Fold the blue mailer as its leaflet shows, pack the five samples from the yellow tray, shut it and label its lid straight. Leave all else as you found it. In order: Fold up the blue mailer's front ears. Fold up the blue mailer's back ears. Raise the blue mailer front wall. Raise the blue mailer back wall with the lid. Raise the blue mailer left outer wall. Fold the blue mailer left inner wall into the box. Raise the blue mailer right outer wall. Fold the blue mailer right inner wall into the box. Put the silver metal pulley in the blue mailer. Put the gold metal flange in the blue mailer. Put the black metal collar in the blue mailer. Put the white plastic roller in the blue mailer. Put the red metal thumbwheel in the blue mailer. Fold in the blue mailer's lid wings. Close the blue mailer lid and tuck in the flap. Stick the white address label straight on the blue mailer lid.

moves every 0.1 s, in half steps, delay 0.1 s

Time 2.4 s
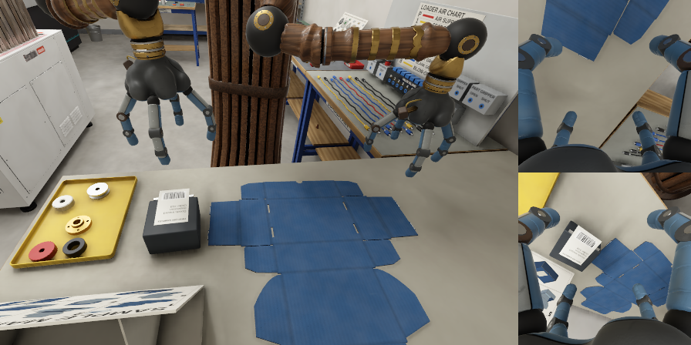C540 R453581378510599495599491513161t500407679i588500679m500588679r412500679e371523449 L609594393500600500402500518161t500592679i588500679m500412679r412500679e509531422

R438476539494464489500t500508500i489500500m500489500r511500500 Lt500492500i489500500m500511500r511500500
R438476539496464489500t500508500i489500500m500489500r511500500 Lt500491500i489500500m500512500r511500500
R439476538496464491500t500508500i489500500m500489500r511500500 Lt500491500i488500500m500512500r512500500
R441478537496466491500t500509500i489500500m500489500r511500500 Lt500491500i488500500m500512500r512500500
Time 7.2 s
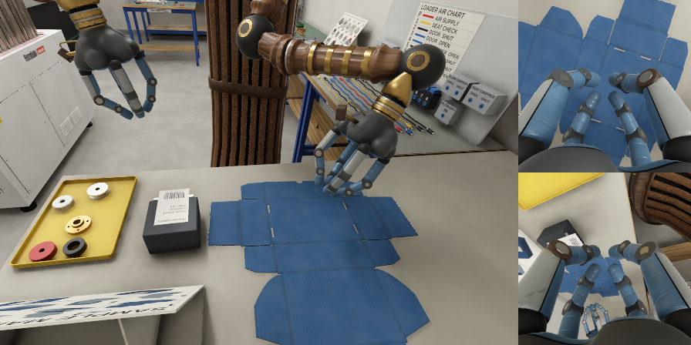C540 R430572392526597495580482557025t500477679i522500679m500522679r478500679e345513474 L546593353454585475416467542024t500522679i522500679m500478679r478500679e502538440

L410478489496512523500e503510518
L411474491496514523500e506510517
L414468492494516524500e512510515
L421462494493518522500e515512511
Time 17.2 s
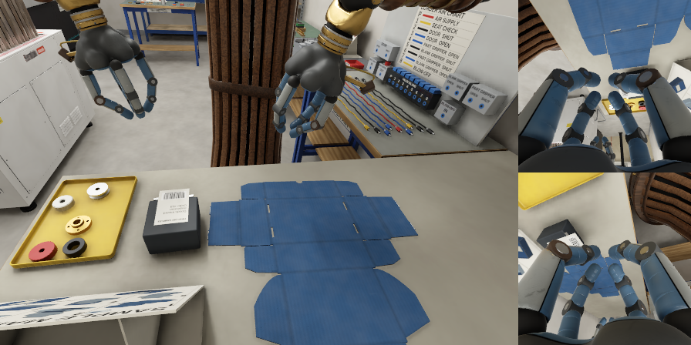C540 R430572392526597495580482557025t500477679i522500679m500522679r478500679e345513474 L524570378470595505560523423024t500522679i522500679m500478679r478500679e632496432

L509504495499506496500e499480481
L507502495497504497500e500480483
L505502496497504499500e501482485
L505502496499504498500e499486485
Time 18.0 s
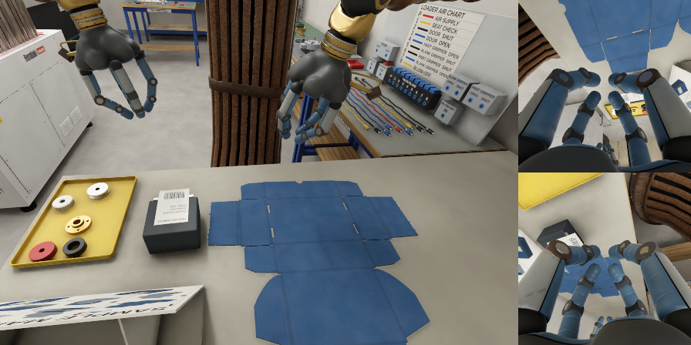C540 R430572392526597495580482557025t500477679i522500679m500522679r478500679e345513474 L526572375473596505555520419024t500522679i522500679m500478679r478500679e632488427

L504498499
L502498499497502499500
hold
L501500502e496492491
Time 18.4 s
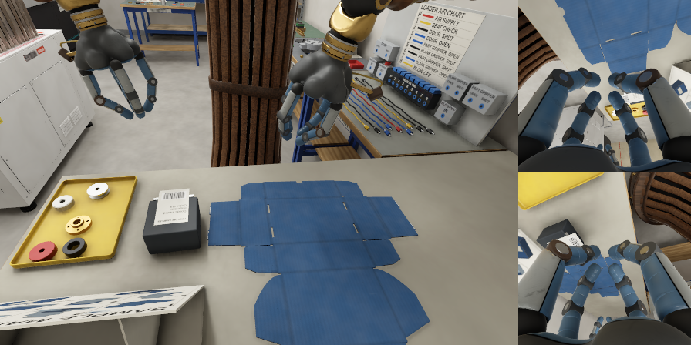C540 R430572392526597495580482557025t500477679i522500679m500522679r478500679e345513474 L527572374474597505554518418024t500522679i522500679m500478679r478500679e633487426

Le496492491
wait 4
L499498503
hold
hold
L499498503 B500501502
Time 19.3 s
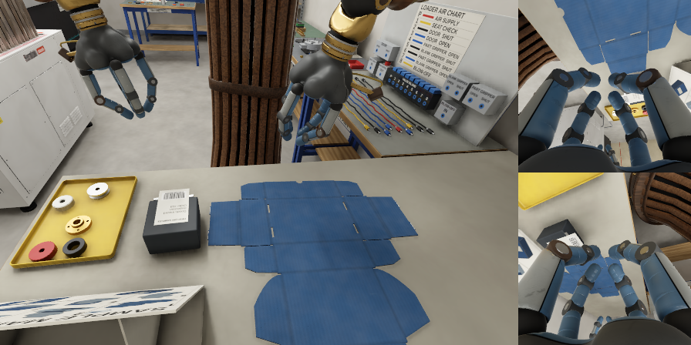C540 R430572392526597495580482557025t500477679i522500679m500522679r478500679e345513474 L527572374474597504554518418024t500522679i522500679m500478679r478500679e633486425

B498508513
L501498502 B494519529
B490530545
B487537556
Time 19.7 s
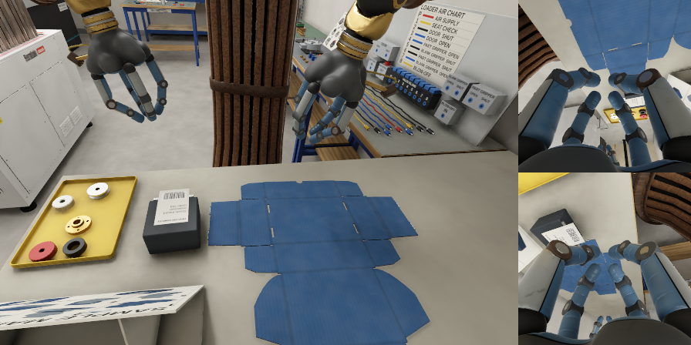C540 R441573389527596497576481562025t500477679i522500679m500522679r478500679e350513469 L539572377475597503559518421024t500522679i522500679m500478679r478500679e640486431

B486540561
B487538559
B489533551
B492523538
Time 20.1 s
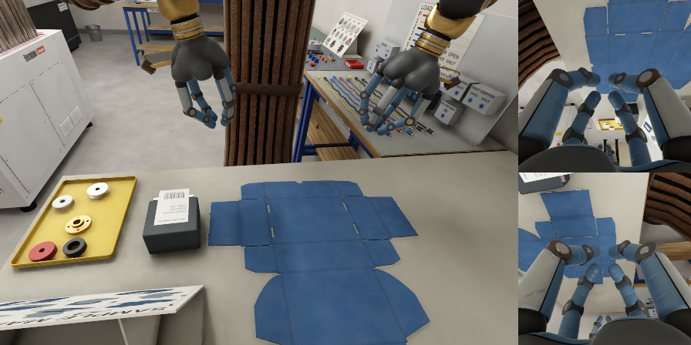C540 R490572387525597502563482576025t500477679i522500679m500522679r478500679e384513444 L588573394473596498573519435024t500522679i522500679m500478679r478500679e675486470

B495512521
hold
hold
hold
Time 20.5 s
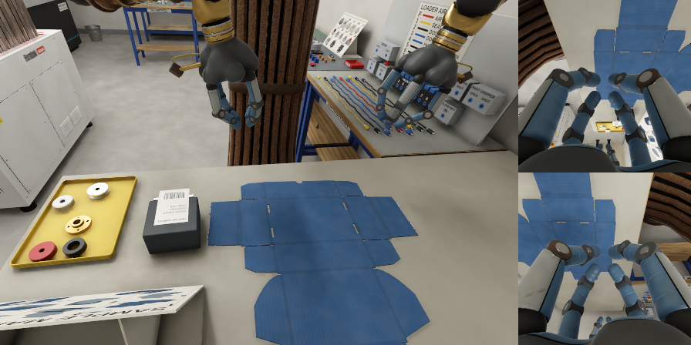C540 R495572387526597503560482578025t500477679i522500679m500522679r478500679e390513441 L593572397474596497576518437024t500522679i522500679m500478679r478500679e680486476

hold
hold
hold
hold
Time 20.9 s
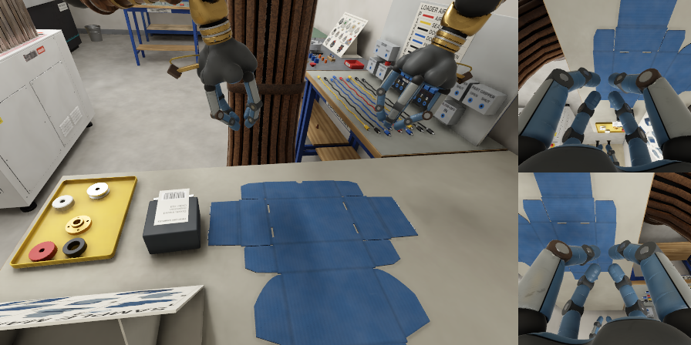C540 R496572386526597503560482578025t500477679i522500679m500522679r478500679e390513441 L594572397474597497576518437024t500522679i522500679m500478679r478500679e680486477

hold
hold
R496500501 L496500501
R499506503e503508497 L499506503e499508496
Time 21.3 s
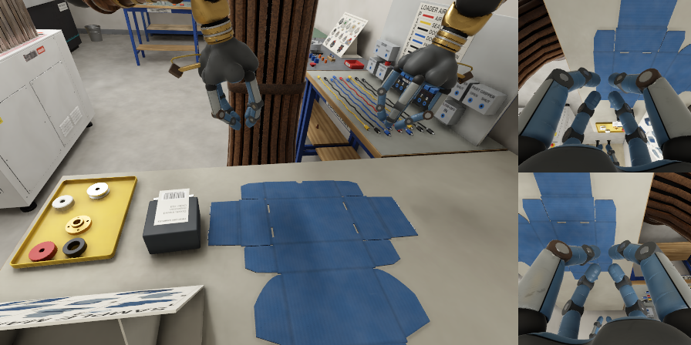C540 R496572387526597503560482578025t500477679i522500679m500522679r478500679e390513441 L594572397474597497576518437024t500522679i522500679m500478679r478500679e680486477

R500518504e503520497 L501518502e499520496
R499532503e503532497 L501530502e498534494
R501542502e503540497 L499542503e496542495
R499548503e504544499 L499548503e497546497
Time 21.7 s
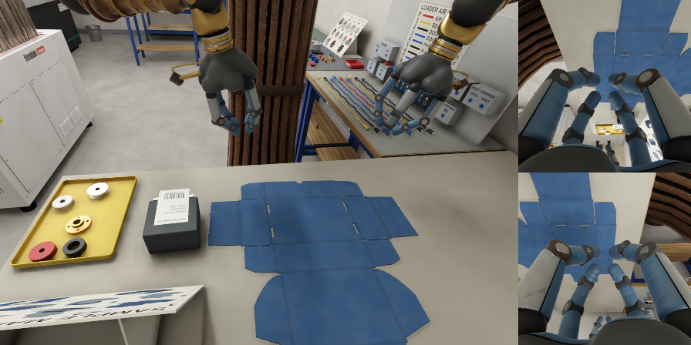C540 R496578387526597503560482578025t500477679i522500679m500522679r478500679e390517441 L594578397474597497576518437024t500522679i522500679m500478679r478500679e680490477

R498548501e504544499 L499546503e497546497
R498542501e503542497 L499540503e499542496
R499538503e502540495 L499538503e498540494
R499538503e501540497 L499538503e498542494
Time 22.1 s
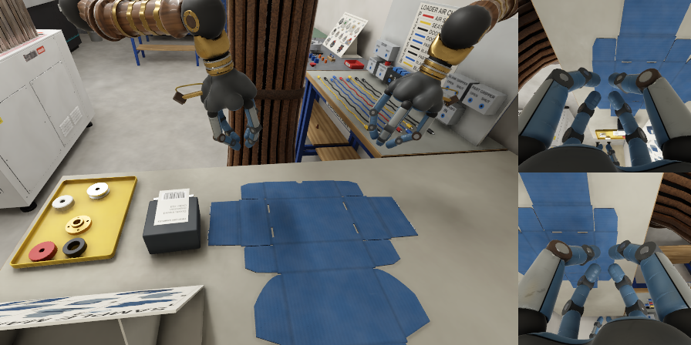C540 R496588387526597503560482578025t500477679i522500679m500522679r478500679e390527441 L594588397474597497576518437024t500522679i522500679m500478679r478500679e680500477

R499538503e501540497 L499540503e498542494
R499538503e501540497 L499538503e498542494
R499540503e503540497 L499540503e498542494
R499538503e503540497 L499538503e499540496
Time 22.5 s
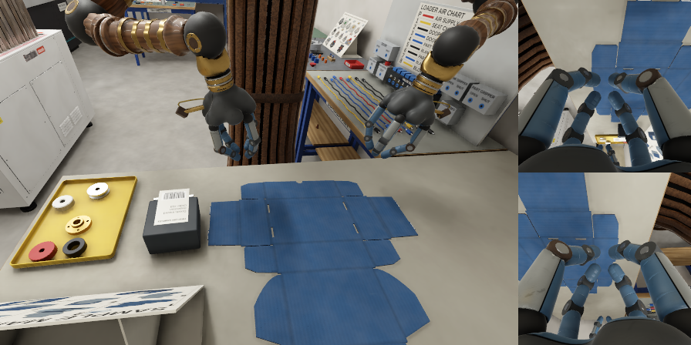C540 R496597387526597503560482578025t500477679i522500679m500522679r478500679e390536441 L594597397474597497576518437024t500522679i522500679m500478679r478500679e680509477

R499538503e503540497 L498536501e498540494
R499538503e501540497 L498538501e498540494
R499538503e500540496 L499538503e499540496
R498530501e502538493 L499530503e500538496
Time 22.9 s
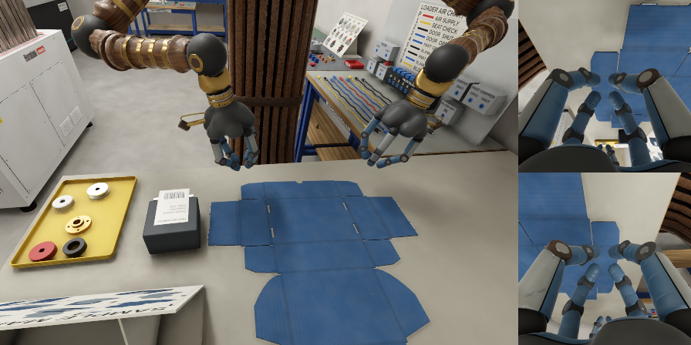C540 R496606387526597503560482578025t500477679i522500679m500522679r478500679e390545441 L594606397474597497576518437024t500522679i522500679m500478679r478500679e679518477

R498518501e502528493 L499518503e500526496
R499506503
hold
hold
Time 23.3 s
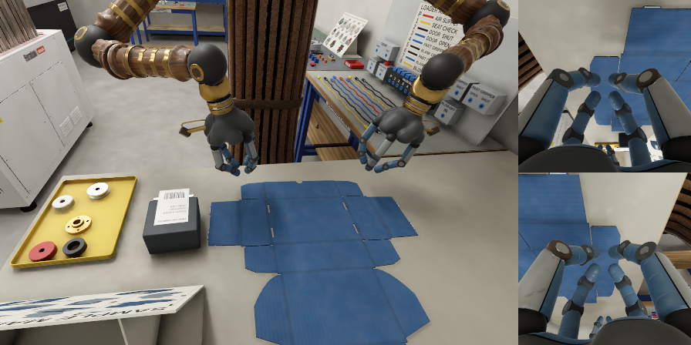C540 R496609387526597503560482578025t500477679i522500679m500522679r478500679e390551441 L594609397474597497576518437024t500522679i522500679m500478679r478500679e680523477

hold
hold
R498512501 L500512500
R498528501 L500526500
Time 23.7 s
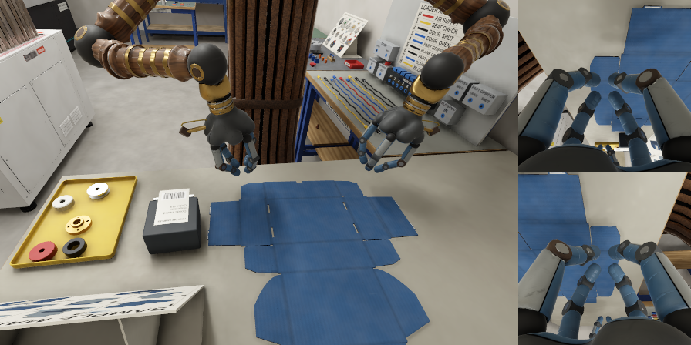C540 R496609387526597503560482578025t500477679i522500679m500522679r478500679e390550441 L594610397474597497576518437024t500522679i522500679m500478679r478500679e680523477

R496550501 L497548499
R496568500 L497566497
R497570499500502500500 L495570498500502500500
R498562501 L497562499
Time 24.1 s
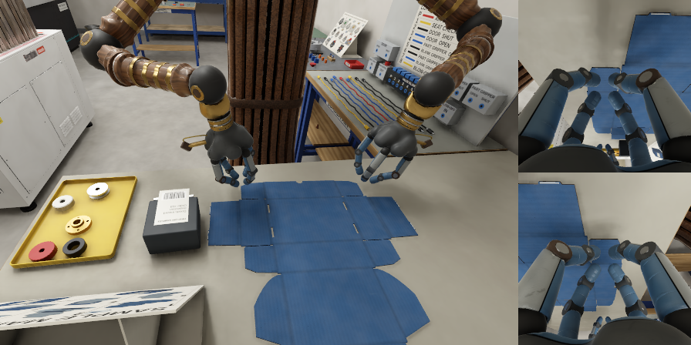C540 R495622386526597503560481578025t500477679i522500679m500522679r478500679e391554444 L593622396474597497576519437024t500522679i522500679m500478679r478500679e677528476

R499550503 L498550501
R499538503 L501536502
R499520503 L501518502
L500510504t500503501
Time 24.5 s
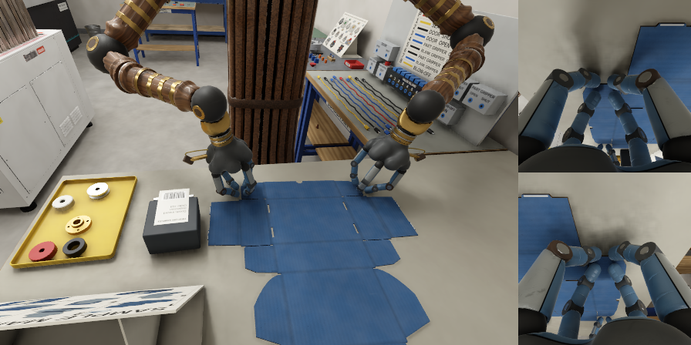C540 R495631386526597503561482577022t500480677i520501678m500522679r478500679e393557446 L593631396474597497575518436021t500519678i521499678m500478679r478500679e675533476

Rt500497502 Lt500505502i501501501
Rt500496503i503499502 Li502501502
Rt500495503i504499502 L497508503t500506503
R505508502t500494504 L493506503t500507504i503502503
R510506505t500493504i505498502 L488506502t500508504i504502503
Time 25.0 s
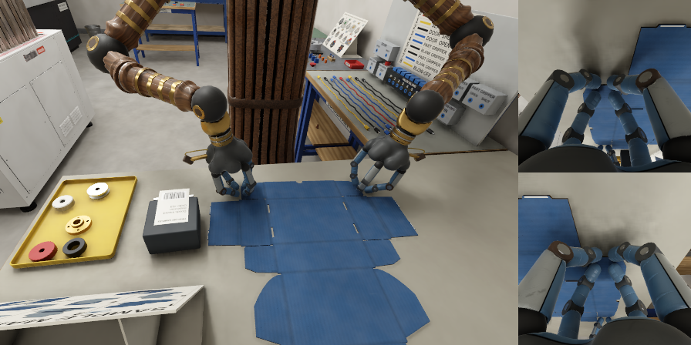C540 R495631386526597502561482577021t500481677i520501678m500522679r478500679e393557446 L593631396475597497575518436021t500519677i520499677m500478679r478500679e674534476

R519506506i505498503 L479504501t500508504i505501503
R526500505t500493504i505499503 L472500500
R521480505500500496500t500493504 L478480500501500504500t500507503i505499502
R517460504502500493500t500494503 L483458500500500506500
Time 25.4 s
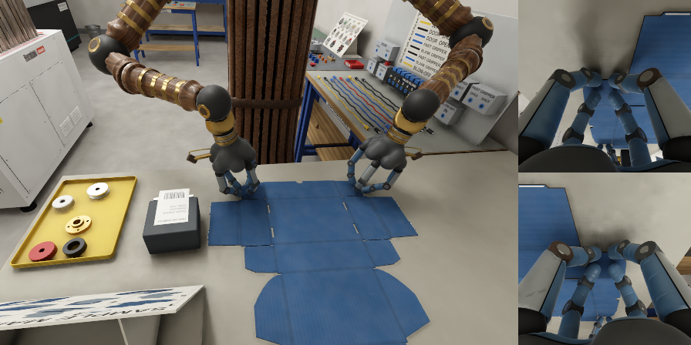C540 R498630387525597502561483577024t500478679i523498679m500522679r478500679e395557444 L590630396475597497575518437025t500523679i522503679m500478679r478500679e673534474

R521448505501500491500t500499500i500504500 L477446500499500509500i500495500
R531444508500498489500t500502499i497505499 L465444503497500510500t500498499i498494499
R547450510500498489500t500505497i496506498 L449450502498502511500t500495498i496494498
R564460510502498489500t500507497i494507497 L435460499501502513500t500493498i495493498
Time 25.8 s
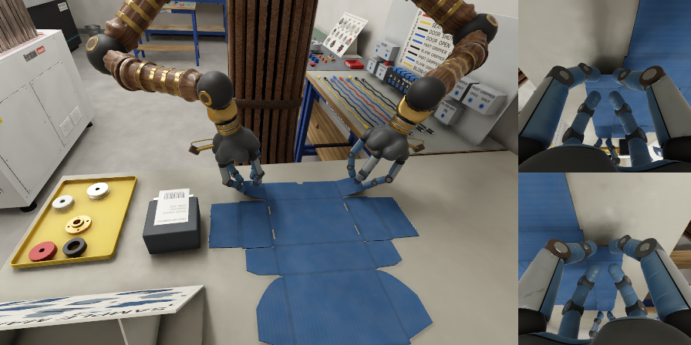C540 R501621387529596502561480577033t500470683i528494681m500522679r478500679e394556443 L587620395472596496575520437033t500531682i528506681m500478679r478500679e675531474

R577478511503498486500t500509496i493507497 L419478496501502515500t500491497i494492498
R586500512503498484500t500509496i493508497 L413502497501502515500t500491497i493491498
R582524512503500486500t500504498i495506499 L418526499501500515500t500495499i495494499
R571536507502500489500t500500501i502501502 L430534496501500513500t500499500i503499502e468542482
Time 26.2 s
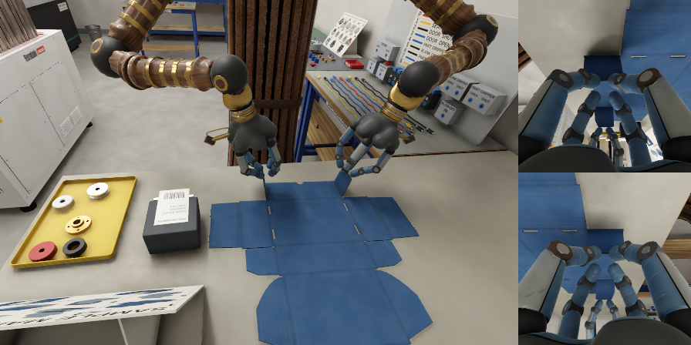C540 R515613388535594503558475577023t500479678i518503676m500522679r478500679e401558438 L573613394465594496573524436024t500521678i517497676m500478679r478500679e671534469

R557540508499500487500t500499501i501500502 L442540499498500511500t500501500i503500501e470538490
R543548512499500487500t500498501i501499501 L453548501497500510500t500502500i503501501
R527544509i502498501 L467546504497500510500
R517536504500502494500i502497501 L479534501t500502501i502503501
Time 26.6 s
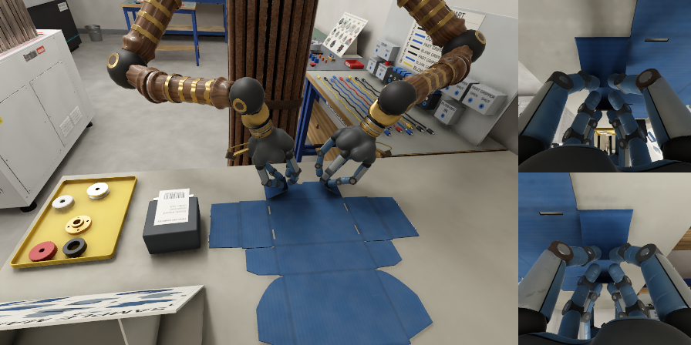C540 R529623390542590505556469577024t500479679i520503678m500522679r478500679e409565439 L560623393458591496571530436024t500521678i520496678m500478679r478500679e665543466

R507520502 L491518499499498503500i501504501
R500506500i501498500 L496506501
Rt500497502
Ri502498500
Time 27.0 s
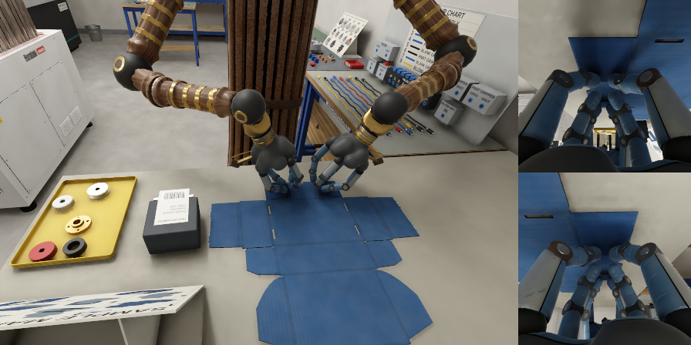C540 R531627390545589505556468576023t500480678i521502679m500522679r478500679e411567441 L557627393455589495570532436023t500521678i522499679m500478679r478500679e663546467

R499500503t500496502i502498501 L501500502t500503501
R498488501498500501500i502498501 L503490501t500503502
R494472496500500504500t500495502 L506474500500500496500i501501500
R486446492498500507500t500497502 L513446495502500493500t500502501
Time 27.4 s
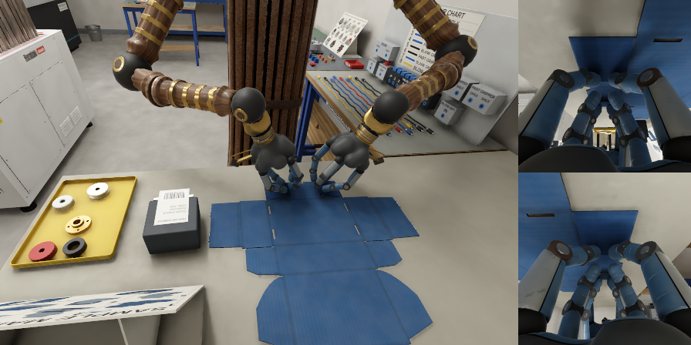C540 R531626390544590504556469577025t500477679i523499679m500522679r478500679e410567441 L558626392456590495571531436026t500523679i522500679m500478679r478500679e663546467

R480428486499500509500i500501500 L519426488501500491500
R475430473500498511500t500501500 L528430477500502489500t500500499
R470444456500498511500t500502499 L535444463500502489500t500499499
R464466434499500509500t500502498 L545464444503500490500t500498499
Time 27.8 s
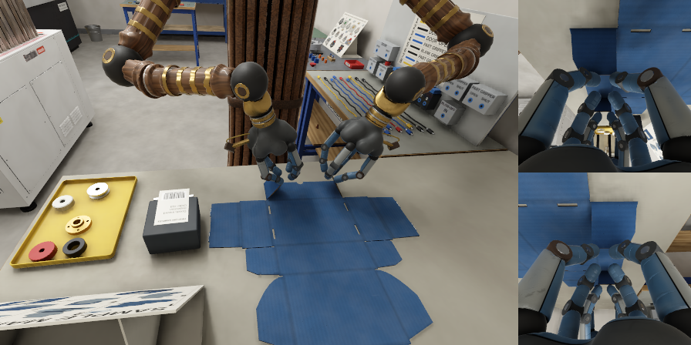C540 R526612385537593504558474577027t500476680i523500679m500522679r478500679e409560433 L563612388462593496572526436026t500524679i522500679m500478679r478500679e666537462

R459484419501500508500 L554484428502500493500
R457498414500500506500 L556498421502500493500
R457506414498500505500 L558508420500500494500e486474458
R458518418498500505500 L555516426500500494500
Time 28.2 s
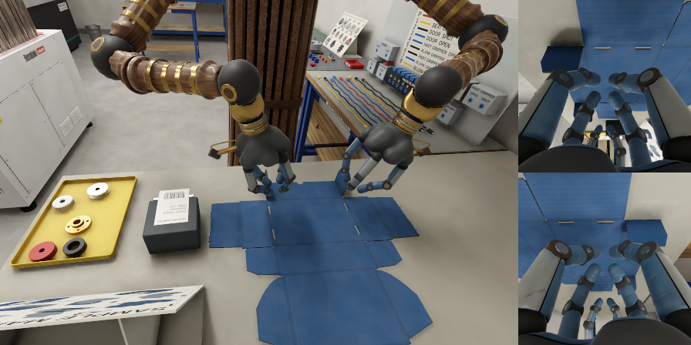C540 R517610366532595504559477577025t500477678i523500679m500522679r478500679e409552424 L575609372468595497574524436025t500522679i522500679m500478679r478500679e666530454

R461526421498500505500 L552524429498500494500
R463534424498500505500 L549534432498498494500
R463536424 L547540433498498494500
R463540424497502503500 L545540434498500494500
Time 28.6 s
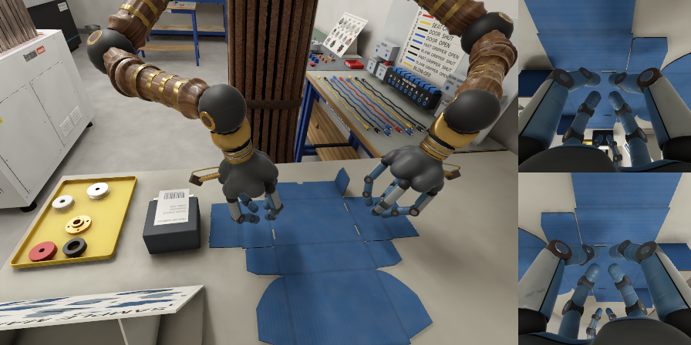C540 R509616348529596504560479577025t500477678i523500679m500522679r478500679e412547418 L587616356471596498574521437025t500522679i522500679m500478679r478500679e662528447

R464542428498502505500 L546540435e462502457
R470542439 L541540444499498496500
R475538450497500503500 L534538455498498494500
R483538472 L519538476
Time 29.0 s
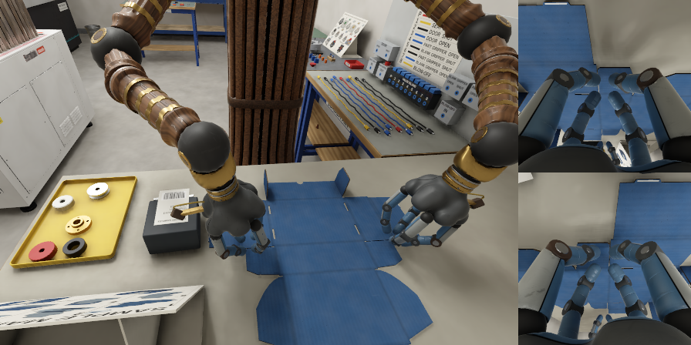C540 R502625333527596504560480577025t500477678i523500679m500522679r478500679e418545412 L597625342473596498575520437025t500522679i522500679m500478679r478500679e655529439

R495534491 L506534493
R499522503 L499522503
Rt500500501e504496494 L499506503
hold
